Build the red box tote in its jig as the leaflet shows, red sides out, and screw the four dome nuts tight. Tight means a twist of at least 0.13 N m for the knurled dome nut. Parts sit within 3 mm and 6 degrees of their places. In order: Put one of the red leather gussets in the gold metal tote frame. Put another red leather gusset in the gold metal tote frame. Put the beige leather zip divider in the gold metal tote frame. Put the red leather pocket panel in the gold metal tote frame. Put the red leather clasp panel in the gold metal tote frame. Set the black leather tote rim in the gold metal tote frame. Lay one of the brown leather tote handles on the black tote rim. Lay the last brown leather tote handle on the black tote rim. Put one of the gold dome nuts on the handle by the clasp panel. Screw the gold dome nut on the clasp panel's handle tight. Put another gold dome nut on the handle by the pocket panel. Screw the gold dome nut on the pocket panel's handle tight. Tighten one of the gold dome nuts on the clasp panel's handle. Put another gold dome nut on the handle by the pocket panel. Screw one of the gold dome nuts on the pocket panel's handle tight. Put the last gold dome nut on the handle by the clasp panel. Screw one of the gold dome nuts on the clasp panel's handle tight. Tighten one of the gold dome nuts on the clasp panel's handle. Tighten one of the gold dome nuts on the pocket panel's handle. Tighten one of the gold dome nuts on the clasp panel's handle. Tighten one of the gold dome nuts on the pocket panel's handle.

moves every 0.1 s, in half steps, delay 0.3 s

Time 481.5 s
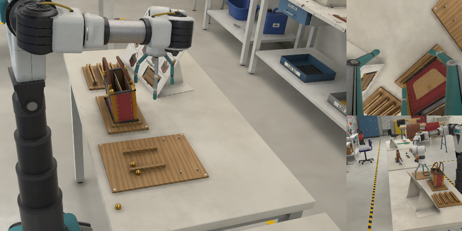C531 R496703629501600502415502447159t500414700i574543700m426543700e507609544

R485550513
R489542511
R488534507
R490526505
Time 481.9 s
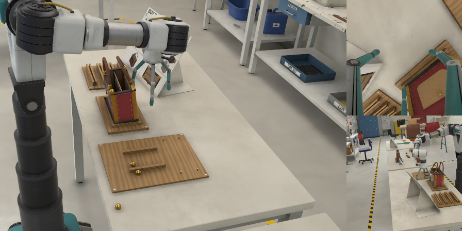C531 R493713632502600502415502447159t500414700i574543700m426543700e504614549

R492516505
hold
R496504502
hold
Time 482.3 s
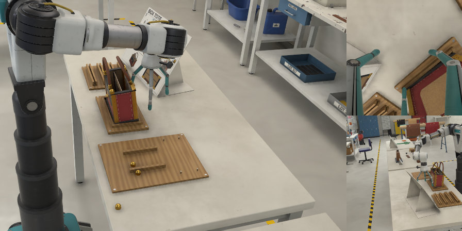C531 R492718633502600502415502447159t500414700i574543700m426543700e503618551

hold
hold
R494498498
R490498497
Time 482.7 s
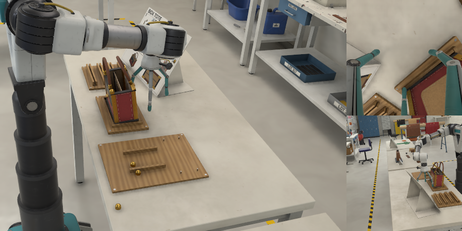C531 R492719634502600502415502447159t500414700i574543700m426543700e502619551

R486498495
R485496493
R488496495
R490498497
R492498497
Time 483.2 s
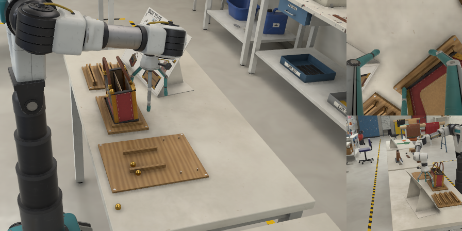C531 R491719633502600502415503447159t500414700i574543700m426543700e502619551

R492498497
R492498497m499502500
R490498497
R490498497
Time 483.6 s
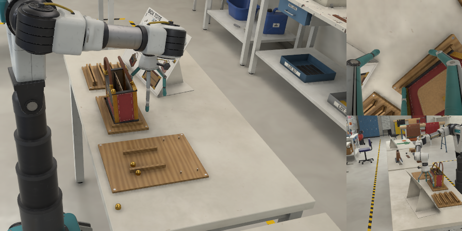C531 R490719632502600502415503447159t500414700i574543700m426541700e503618550

R490498499m500504499
R492498499
R490498499m499504499
hold
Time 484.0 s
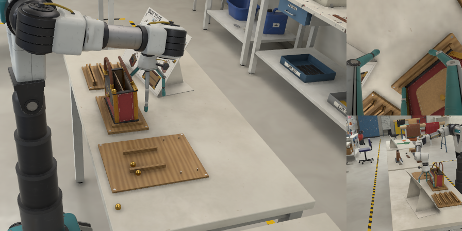C531 R488719632502600502415502447159t500414700i574543700m425542700e503618550

Rm498505499
Rm497507498
hold
Rm496508498
Rm496509498
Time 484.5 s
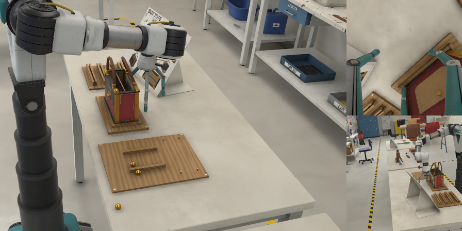C531 R488719631501600502415502448157t500414700i574543700m427540700e503618550

R494498500
R498496502m496509498
R504494504m496509497
R512490505
R520482505
R526474504
R528462504m499500500
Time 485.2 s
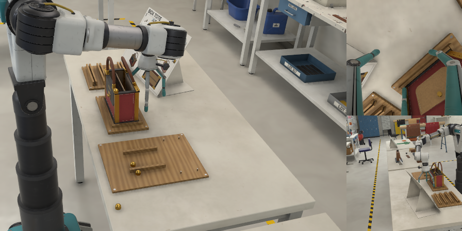C531 R489719632502600502415502448160t500414700i574543700m425544700e503618550

R526452502m502495502
R520442501m503494502
R512436497
R504432496
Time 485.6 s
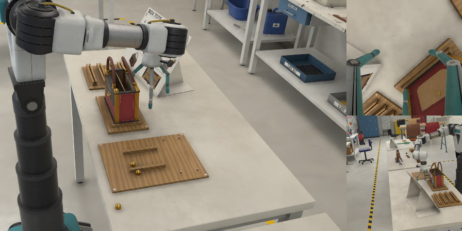C531 R493715632502600502415502447163t500414700i574543700m422549698e504617549

R502432496
R500432494m500499500e509458489
R502430494
R500430494
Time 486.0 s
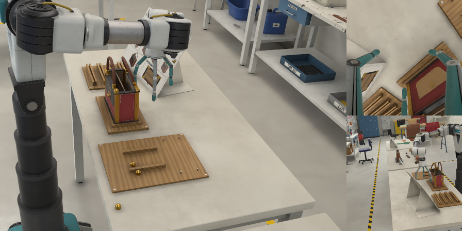C531 R496705632502600502415503447160t500414700i574543700m425544699e505611548

R500432494
R500432494
R502432494
R500432494
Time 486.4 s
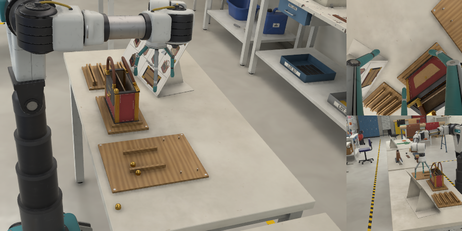C531 R496694631502600502415503447160t500414700i574543700m425543699e507605546

R500432494
R498432494
R500432494
R498434494
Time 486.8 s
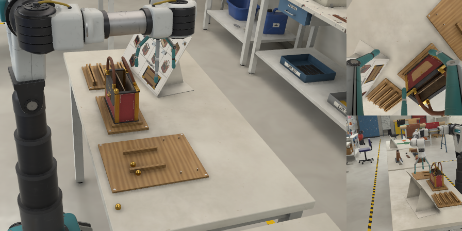C531 R497683630502600502415503447160t500414700i574543700m425543699e508599544

R497434492
R495436488
R491436483
R484442475
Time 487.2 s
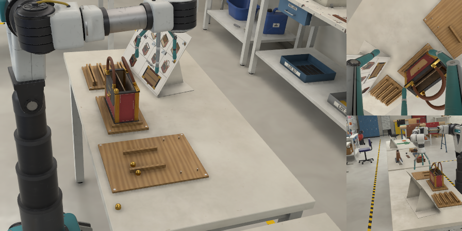C531 R497673628502600502415503447160t500414700i574543700m425543699e509593543

R474452466
R467464460
R461476455
R457486453
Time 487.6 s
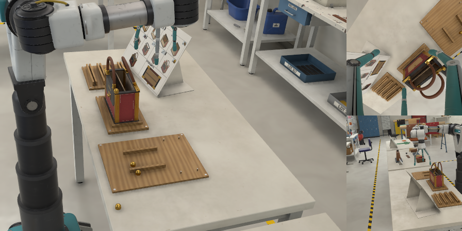C531 R496663625502600502415503447160t500414700i574543700m425543699e509588540

R457492451
R455498451
R456502449
R457510451
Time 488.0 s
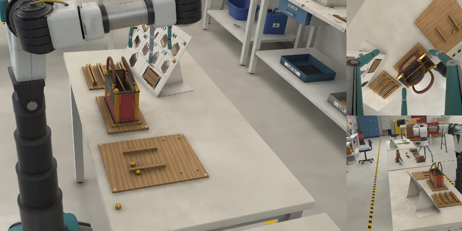C531 R490659618502600502415503447160t500414700i574543700m425543699e511585534

R459518453
R465528460
R472536470
R481538481
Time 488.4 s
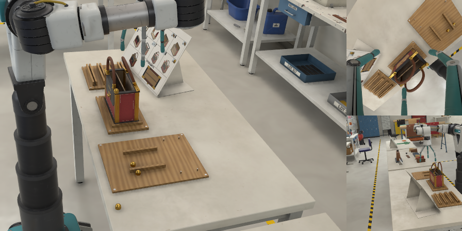C531 R484660610502600502415503447160t500414700i574543700m425543699e512585529

R487536491
R494530498
R496522500
R498514502
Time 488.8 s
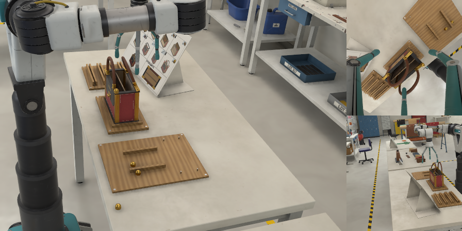C531 R480666605502600502415503447160t500414700i574543700m425543699e513587526

hold
hold
R496500500
hold
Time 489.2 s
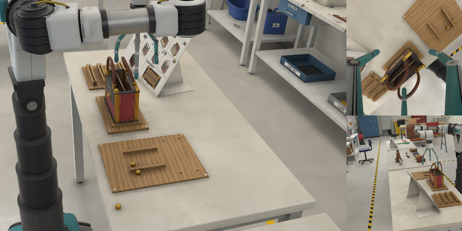C531 R479670604502600502415502447160t500414700i574543700m425543699e514590526

hold
R502498502
R508498505
R513496507
R515496507
R512496505
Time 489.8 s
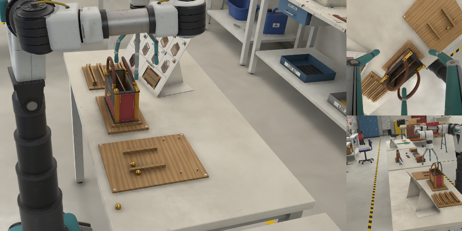C531 R480670604502600502415502447160t500414700i574543700m425543699e514590526

R510496503
R506498504
R506498506
R506498506
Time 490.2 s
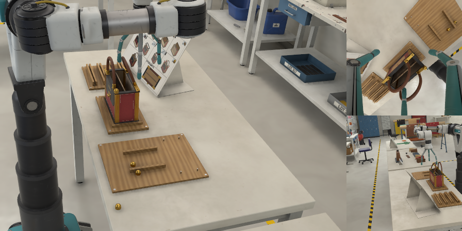C531 R482670605502600502415502447160t500414700i574543700m425543699e514590526

R506496504
R506496504e500494496
R506496504
R506496504
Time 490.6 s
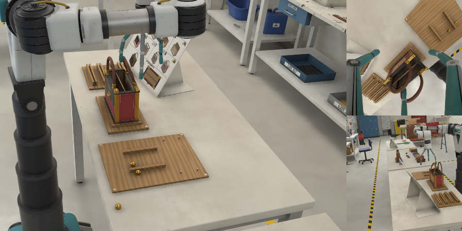C531 R484670606502600502415502447160t500414700i574543700m425543699e514590525

R504496504
R506496504
R506498504
R506496506
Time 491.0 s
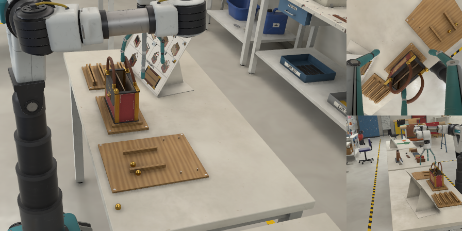C531 R485669606502600502415502447160t500414700i574543700m425543699e514589525

R506496506
R506496506
R506496504
hold
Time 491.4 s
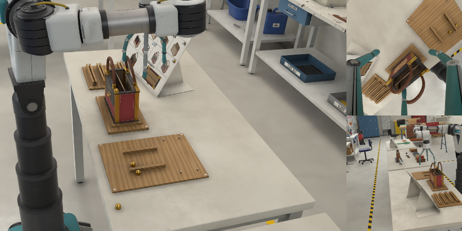C531 R487669607502600502415502447160t500414700i574543700m425543699e514589525

hold
hold
hold
hold
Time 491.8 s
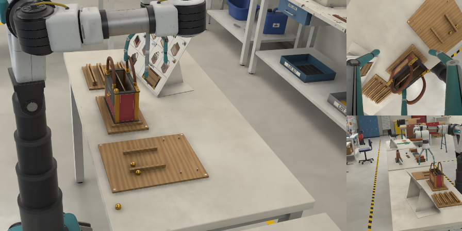C531 R488669607502600502415502447160t500414700i574543700m425543699e514589525

R496490500
R494480500
R494464498
R494456496
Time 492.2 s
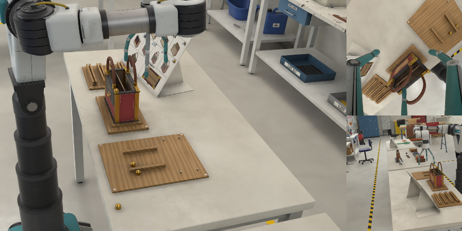C531 R488669607502600502415502447160t500414700i574543700m425543699e514589525

R495460492
R497470488
R501478480
R502480470
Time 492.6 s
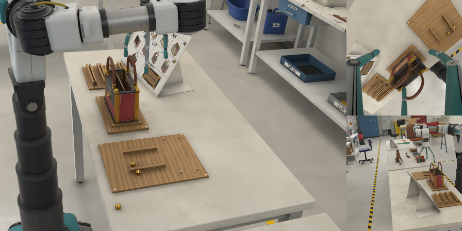C531 R488664607502600502415503447160t500414700i574543700m425543699e514587525

R503482456500498500500
R502486444500494500500t500503500i498499500m503499500
R503492430500486500500t500508500i493496500m508496500
R503498422500476500500t500512500i490494500m511494500
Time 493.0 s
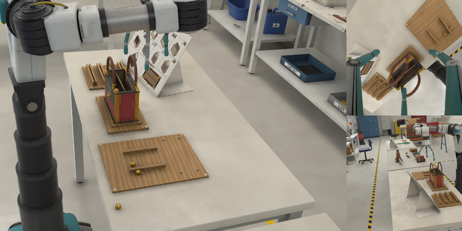C531 R488660603502600502415503447160t500414700i574543700m425543699e514585522

R500502416500470500500t500512500i490494500m510494500
R500508412500466500500t500512500i490494500m510494500
R498510410498464500500t500512500i490494500m511494500
R498512410498464500500t500512500i490494500m511494500e496510406
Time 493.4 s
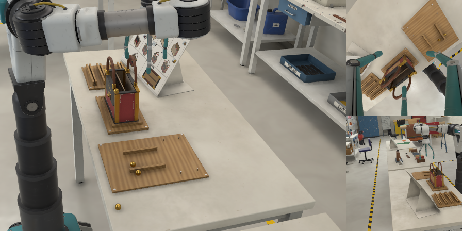C531 R489659592502600503420503440139t500424700i566538700m434538699e515585511

R498512412498464500500t500512500i490494500m511494500
R498514412498466500500t500512500i490494500m511494500
R498516412498464500500t500512500i490494500m510494500
R498518412500464498500t500512500i490494500m510494500
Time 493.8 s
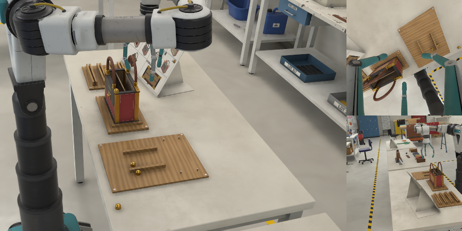C531 R490661578501600503433503425110t500439700i554531700m447531699e515587497

R496520414500464498500t500512500i490494500m510494500
R494524416500466500500t500512500i490494500m510494500
R493532420498466500500t500512500i490494500m510494500
R493542424498466500500t500512500i489494500m510494500
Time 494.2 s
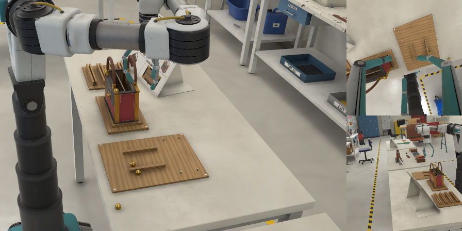C531 R491664564501600503450503414080t500455700i541524700m460523699e513589482

R489550431498464500500t500512500i489494500m510494500
R488558437498464500500t500511500i489494500m510494500
R486564443500464500500t500505500i491495500m509495500
R485570449500466500500t500504500i496497500m504497500e466526438
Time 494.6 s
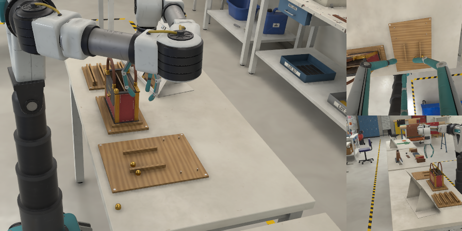C531 R490669552500600503467503406050t500471700i528516700m473516699e509593467

R483572455500466500500t500503499i498499499
R483574459500466498500t500507498i493496498m506496498
R484576465500464500500t500500501i499499500m501500500
R484580467500466500500t500498501i500500501
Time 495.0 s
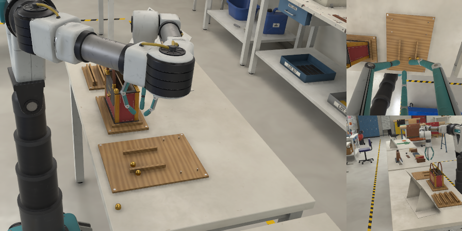C531 R488680543499600503487503401029t500479700i519511700m482511699e504598457

R484582471500472500500
R486584475500482500500
R489584481500490498500
R493584486e491526493
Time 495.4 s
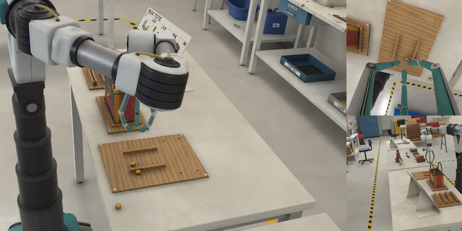C531 R486693537499600503506503400026t500481700i517509699m483510699e500602451

R493580490
R496574494
R496564498
R496552500500500500500
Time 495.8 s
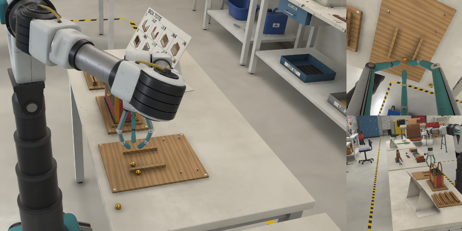C531 R485707534499600503513503401027t500480700i517510700m483510699e498608449

R496538502
R496526502
hold
hold
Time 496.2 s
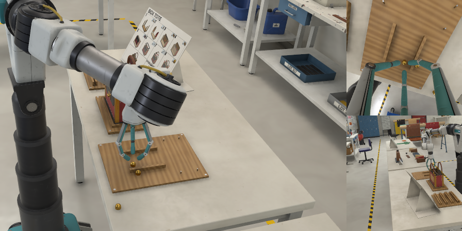C531 R484718533499600503513503401027t500480700i517510700m483510699e499612451

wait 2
R496504502
R496508500
R496512500
R496514500
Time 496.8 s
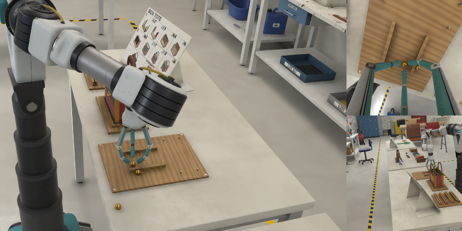C531 R484720533499600503513503401027t500480700i517510700m483510699e499614452

R496514502
R496516502
R498512502
R498510500
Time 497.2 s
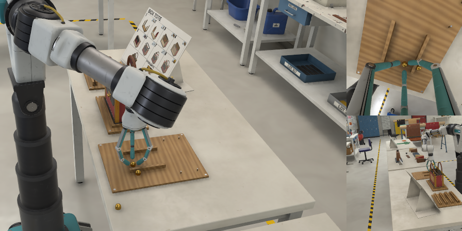C531 R484722533499600503513503401027t500480700i517510700m483510699e499614452

hold
hold
hold
Rt500505500i496498500m504498500
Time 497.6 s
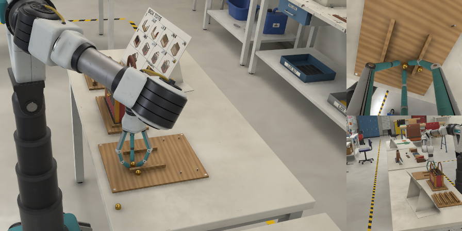C531 R484725534499600503513503401027t500480700i517510700m483510699e499616453

hold
Rt500505500m504497500
Rt500504500i496498500m504497500
Rt500505498i494497498m505497498
Rt500510497i488493496m511494496
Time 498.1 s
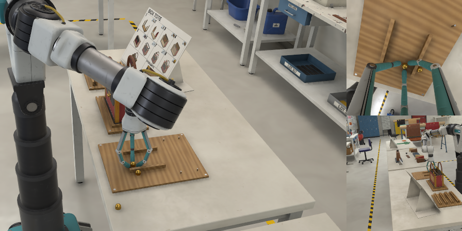C531 R484725534499600503513503401021t500484700i515509699m485509699e499616453

Rt500512496i484491494m515492494
Rt500511496i485491494
Rm513492495
hold
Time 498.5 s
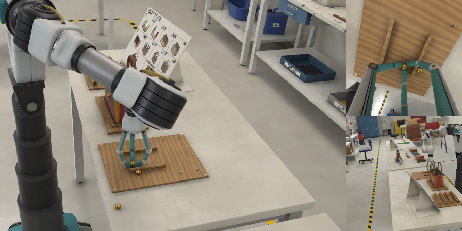C531 R484725533499600503513503401014t500487699i512507699m488507699e499616453

hold
R496492500
R496482500
R496472502
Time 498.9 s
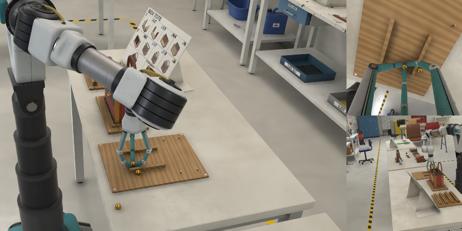C531 R484725533499600503513503401012t500488698i512507699m489506699e499616453

R496466502e495480488
R498470504500504500500
R498476506500506500500
R499476510500510500500
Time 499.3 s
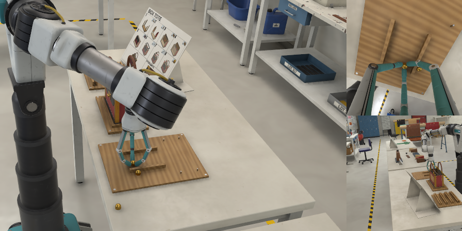C531 R484723533499600503513503401012t500488698i512507699m489506699e499615452

R497470516500510500500
R497460522500510500500
R498452526500510500500
R498444532500510500500
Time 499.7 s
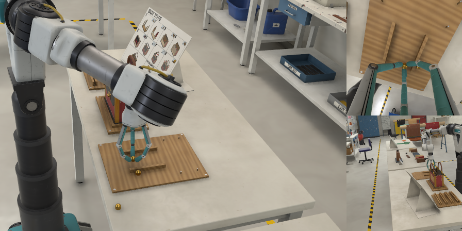C531 R484719534499600503510503401012t500488698i512507699m489506699e499613452

R498436534500510500500
R497432538500510500500
R499430538500510500500t500509497i486490494m513494495e516474525
R499432538498510500500
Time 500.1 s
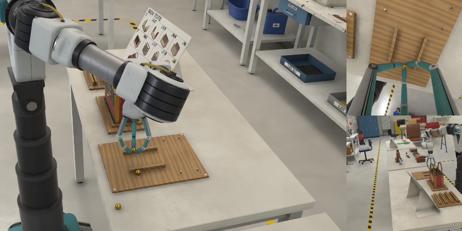C531 R484712537499600503504503400012t500488698i512507699m489506699e501611454

R499430538498510500500
R497432540500510500500
R497434542500512500500
R495438548500510500500
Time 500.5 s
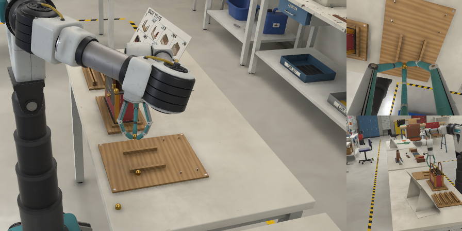C531 R484701543499600503498503400012t500488698i512507699m490507699e504608459

R496444554500510500500
R496452562500510500500
R494458567500510500500e524480563
R495464571500510500500
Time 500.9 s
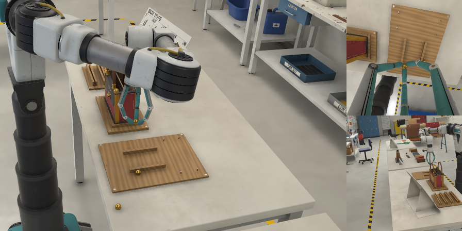C531 R484691550499600503492503400012t500488698i512507699m490507699e508604465

R493470575500510500500
R493478577500508500500
R493484577
R493490577
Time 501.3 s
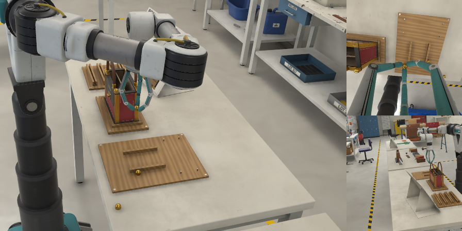C531 R484684560499600503487503401012t500488698i512507699m490507699e512601477

R495492578
R495494578i485490494m512492495
R495496578
R493498577502502498500
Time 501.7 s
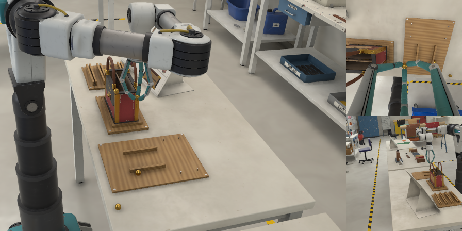C531 R484681572499600503483503401012t500488698i512507699m490507699e515600490

R491502577
R491504571
R490508565
R492512553
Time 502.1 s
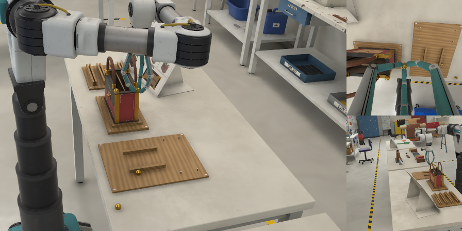C531 R483681584499600503483502401012t500488698i512507699m489506699e516601503

R491514541e496504534
R494514526
R493512517
hold
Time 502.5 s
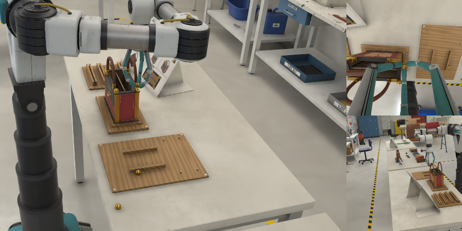C531 R482682595500600503483503402012t500488698i512507699m489506699e516602514

hold
hold
R496498502
hold
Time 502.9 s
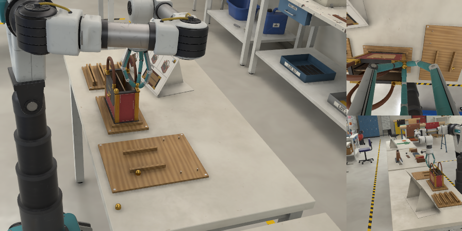C531 R482684599500600503483503402012t500488698i512507699m489506699e515602518

hold
R498500502
R498502500
R498504500
R500506500
R498506500i485490493m513494495
R498506502
